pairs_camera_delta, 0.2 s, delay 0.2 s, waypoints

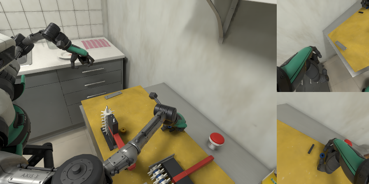R 148 169 723, -15 69 71, 87 -24 42, 16, tips 17 25 107, 17 69 107, 7 43 75, -10 40 66, -21 39 60. L -299 -128 827, -5 80 59, -87 25 -42, 28, tips 16 -17 107, 16 -77 107, 6 -44 74, -10 -40 66, -22 -39 60. Base. Camera 613, 6 -80 -59

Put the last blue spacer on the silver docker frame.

R: position x=+0 y=+5 z=+4 rotation rx=+0.2 ry=+0.4 rz=-0.2 grip=-9 thumb thumb_x=+1 thumb_y=+5 thumb_z=+0 index index_x=+1 index_y=-8 index_z=+0 middle middle_x=+0 middle_y=+0 middle_z=+0 ring ring_x=+0 ring_y=+0 ring_z=+0 little little_x=+0 little_y=+0 little_z=-1 | L: position x=+0 y=+0 z=-1 grip=-1 thumb thumb_x=+0 thumb_y=+0 thumb_z=+0 index index_x=+0 index_y=+1 index_z=+0 middle middle_x=+0 middle_y=+0 middle_z=+0 ring ring_x=+0 ring_y=+1 ring_z=-2 little little_x=+0 little_y=+0 little_z=+0 | base forward=+0 left=+0 turn_left=+0.0
